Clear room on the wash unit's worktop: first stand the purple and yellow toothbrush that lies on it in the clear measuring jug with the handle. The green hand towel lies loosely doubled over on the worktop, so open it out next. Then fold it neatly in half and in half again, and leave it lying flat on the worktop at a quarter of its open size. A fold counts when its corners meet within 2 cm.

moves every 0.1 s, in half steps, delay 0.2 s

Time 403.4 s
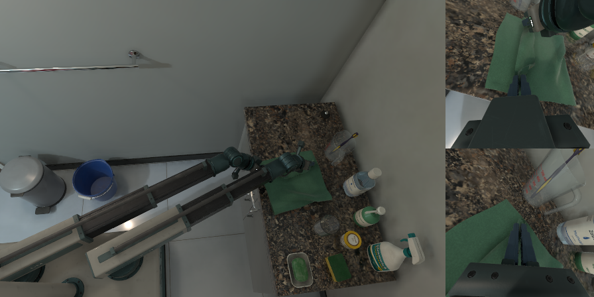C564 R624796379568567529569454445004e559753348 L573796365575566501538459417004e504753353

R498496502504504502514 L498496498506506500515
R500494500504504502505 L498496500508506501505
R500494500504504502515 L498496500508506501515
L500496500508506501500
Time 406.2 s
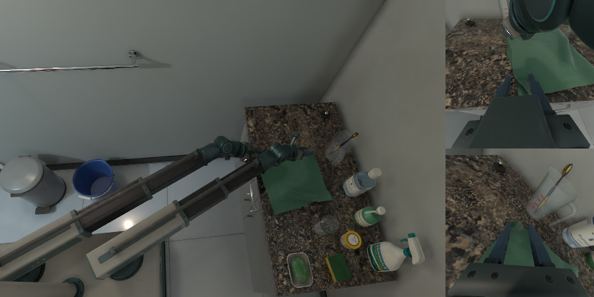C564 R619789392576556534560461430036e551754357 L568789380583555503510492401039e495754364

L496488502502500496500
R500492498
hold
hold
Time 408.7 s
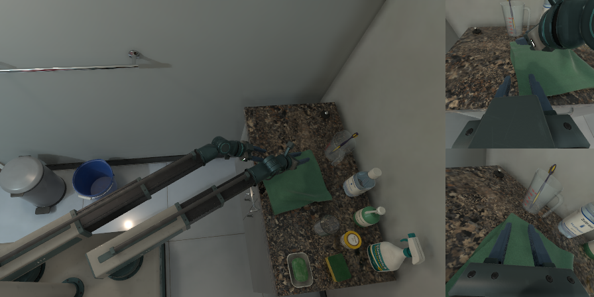C564 R611786381575551542561470427036e542754343 L568787381585552507512494401040e493754363

R461500433509498511500 L507502490502494504500
R463502433509498511500 L509502491504496504500
R465500435509500511500 L509502491504496504500
R465500435507500511500 L509502491502494504500
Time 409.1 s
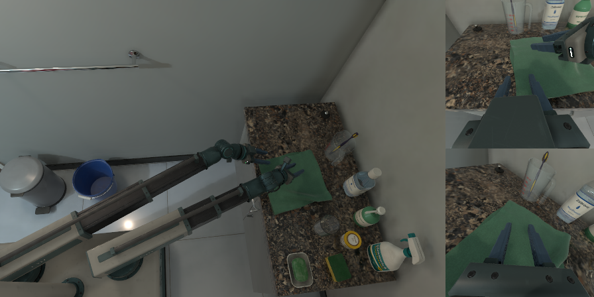C564 R603787367571553547564481425036e536754328 L570788380583554511516496401040e496754360

R465502435507498511500 L509502493502494504500
R467504437507498511500 L509502493502494504500
R468504440505500510500 L507502492
R470504442503500508500 L507502492502496502500
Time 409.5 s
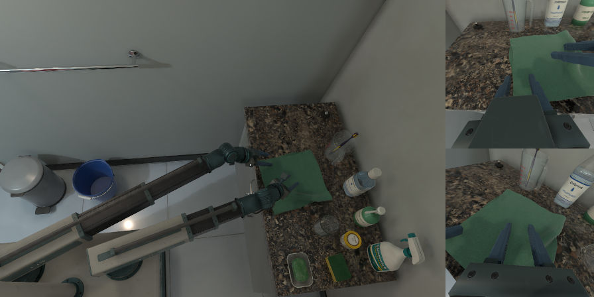C564 R595788353566555551566491425036e531753314 L572789378581557515520498402040e499753356

R472504446503500508500 L506502494502496502500
R474504450503500508500 L505500492500496502500
R477502460502500506500 L502498496500496502500
R480502468502500506500 L502498496502498502500
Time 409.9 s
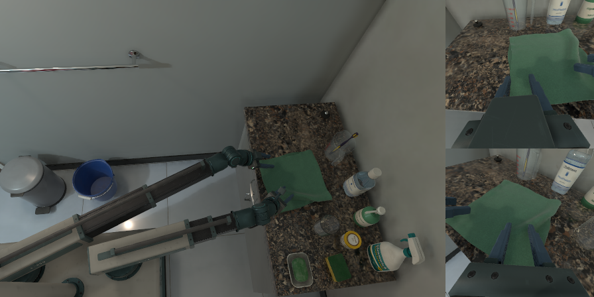C564 R589790340562557553566498425036e526754302 L574791377579558518523499403040e502754353

R489500481 L502498496
hold
R498496500
hold
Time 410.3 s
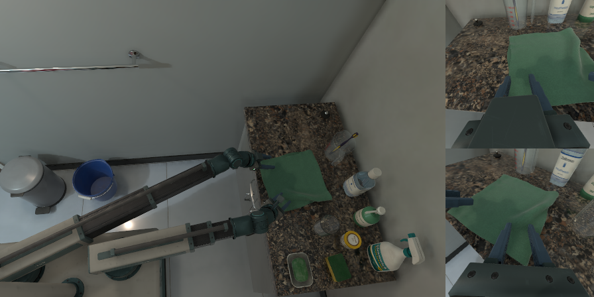C564 R586791335560559554566501425036e523754295 L575791376578559520524500403040e503754352

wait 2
R498500500 L498500500
R498514500e502518502 L498514500e502518500
R498528498e502532500 L498528500e502532500
R498534498e502536500 L498534500e502536500
R498526500e502530502 L498526500e502530500
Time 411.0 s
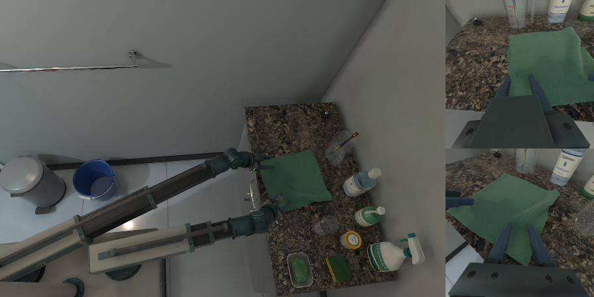C564 R586792335560559554566501425036e523755296 L575793376578559519524500403040e503755352

R498510500 L498510500
hold
hold
hold
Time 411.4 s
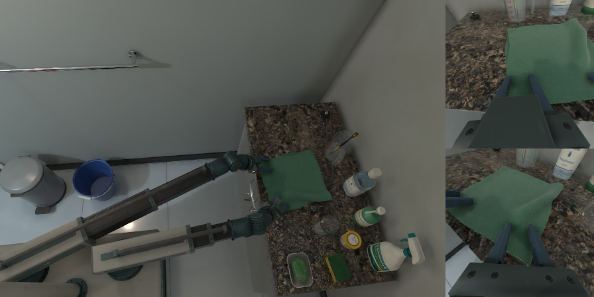C564 R586798335561559554566501425036e523761295 L575799376579559520524500403040e503761352

R494498500500502500500 L496498500
R490498501 L492498499
R486498501500502500500 L490498501500502500500
R484498501500502500500 L488498501
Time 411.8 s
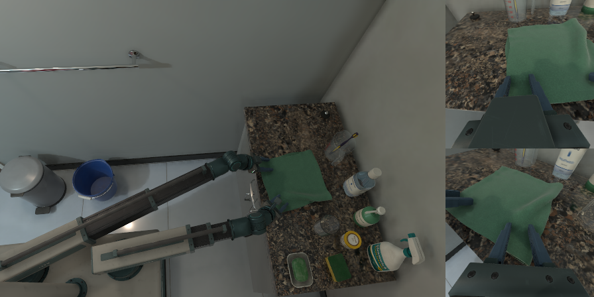C564 R585798335561559553565501424036e523761296 L575799376578559519524500403040e503761352

R482498501500502500500 L486498501500502500500
R482498501500504500500 L486498501500504500500
R480498501 L486498501500504500500
R478498500500502500500 L484498501500504500500
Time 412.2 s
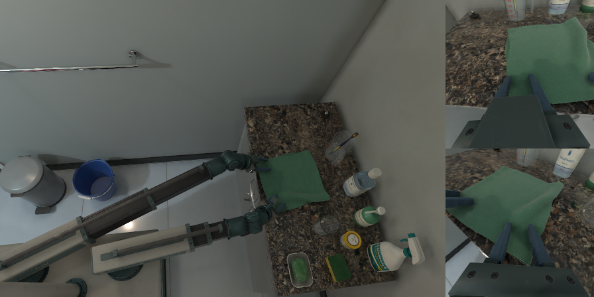C564 R582798335562559552564500423036e519761296 L572799376579559518522500403040e501761352

R478498498500504500500 L482498501500504500500
R478498498500504500500 L482498503500504500500
R478498500500504500500 L484498501
R478498502500504500500 L484498501500504500500
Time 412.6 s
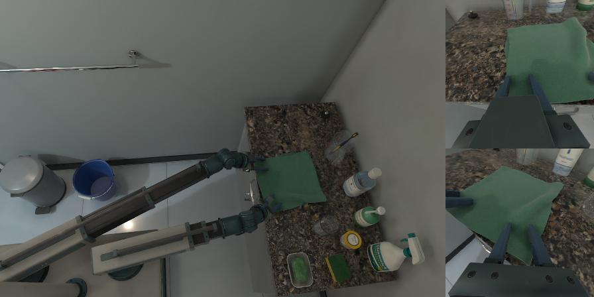C564 R578798335563559550562500421036e515761297 L569799376579559516519500402040e498761354

R478498502 L482498501500504500500
R478498500500504500500 L484498501500504500500
R480498499 L486498501500504500500
R480498501500502500500 L486498503
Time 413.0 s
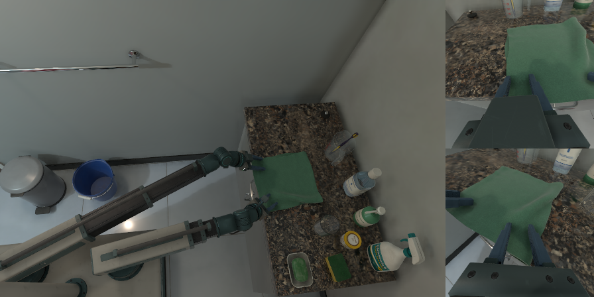C564 R574798335564559548560500420036e510761298 L566799377579559514517500401040e495761355

R482498501500502500500 L486498503500502500500
R482498501500504500500 L486498501500504500500
R484498499 L490498501
R488498499 L492498501
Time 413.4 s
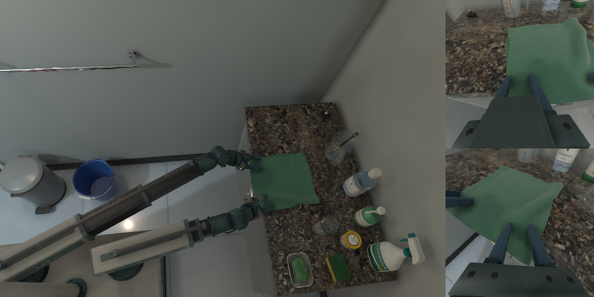C564 R570798335566559547558500419036e505761298 L563799377580559512515500401040e492761356

R492498499
hold
hold
hold
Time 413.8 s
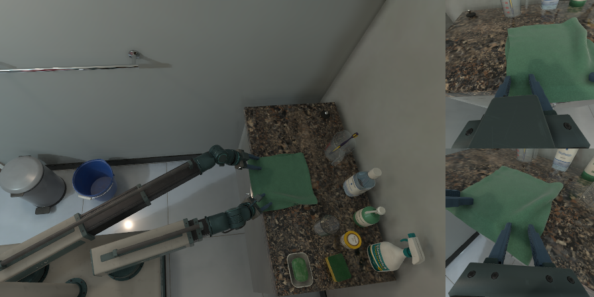C564 R568798335566559546557500418036e503761298 L562799377580559511514500401040e490761357

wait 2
R500492500502502498500 L498492500500502498500
R502486500502502494500 L498488500502502494505
R504482498501502490500 L496484500505502492500
R504480498499502488500 L496482498505502492503
R504480498497502486500 L496482500507502492500
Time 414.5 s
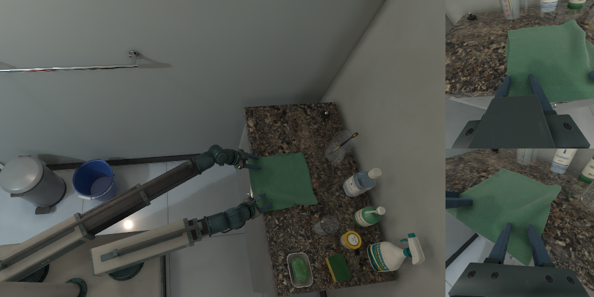C564 R568797335568557546556499417036e502761298 L562798377581557511513501401040e490761357

R504480498493502485500 L496482502511506493500
R504482496485502483500 L492480503519512493500
R507482490475502480500 L486480503528516496503
R507484486464502475500 L478482502542524499500
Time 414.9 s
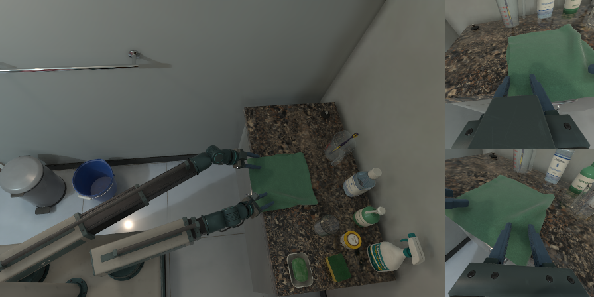C564 R570794335575551542555489417036e499761299 L561795378585552511509507401043e487761357

R505484484450500472505 L474482502552530500507
R505486484440500473500 L474484502558532502500
R505486480436502477503 L474488500562532505503
R499488482435504483500 L478492498560532506500
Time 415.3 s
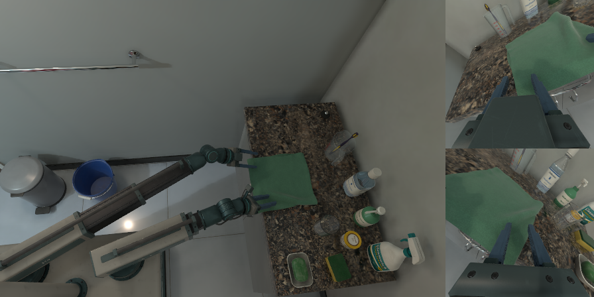C564 R571791332584547526549454426036e496761304 L556792379587547511490540409050e481761357

R491490483435504489500 L482496501556532508506
R479492482434504495500 L484498503556532508500
R469492482436504499507 L484500501557532510505
R463494483444504504500 L484504501557532510500
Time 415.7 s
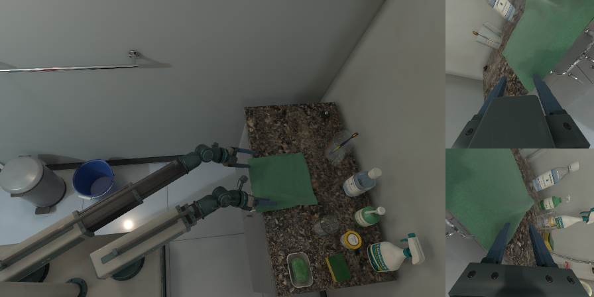C564 R571790329589545501541419458040e493761313 L552791379588546510468573440059e477761358

R463496485453502507520 L486504501551530512500
R463502489463500509500 L488506501539524511500
R463508491471498512526 L490506499529518508500
R466514494479498512500 L496508498518510507500
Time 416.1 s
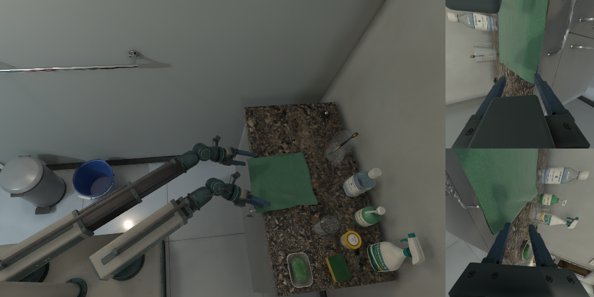C564 R563790326588545482544411492048e489761321 L549792379587549509453586482064e474761359

R476516494489498513500 L500508498506504506505
R488516495495498512500 L504510498502500506500
R496514498501498510500 L506510500499498508500
R502514500503496510500 L510510499499498508500
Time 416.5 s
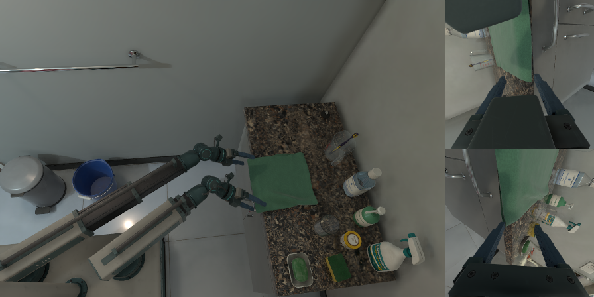C564 R557793324583550477552415505066e485761323 L549795380584553509447585495064e475761359

R504516500505494510500 L510508499499498508500
R508514501505492510500 L512508501499498508500
R510512501505492508500 L512508503500498506500
R514514503505492508500 L512508501500498506500
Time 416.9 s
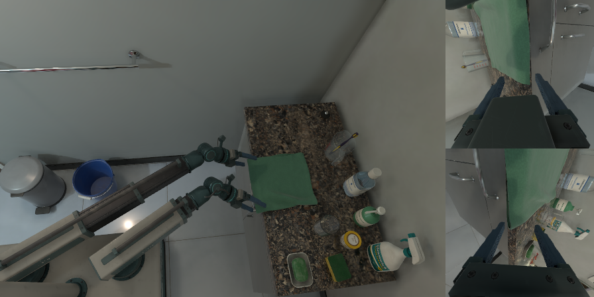C564 R558797325580557481558419505066e487761321 L551798379581558510442582494069e479761359

R512510503504492506500 L510506501500498506503
R506504500502494504500 L506502498
L500498498
L498496498500500500495
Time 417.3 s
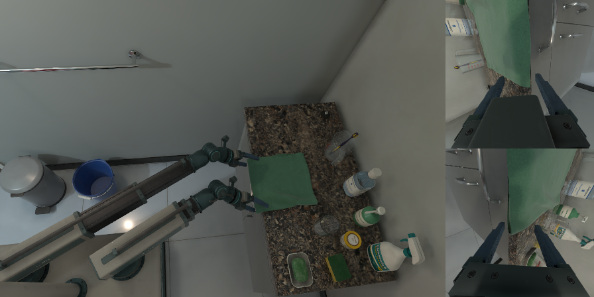C564 R561800325578562488563422506066e491761319 L554800380578561511439579493069e484761359

L498496500
hold
L498496500500500500504
hold
hold
